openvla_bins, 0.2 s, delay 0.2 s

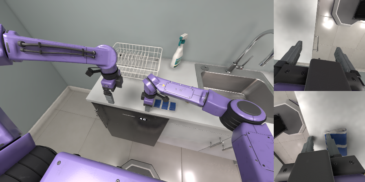R 70 98 670, -1 65 76, 25 -73 63, 38. L -108 11 539, 0 63 78, -26 75 -61, 94. Camera 599, 0 -63 -78

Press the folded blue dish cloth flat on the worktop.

128 122 121 128 128 128 104 128 128 128 128 128 128 255
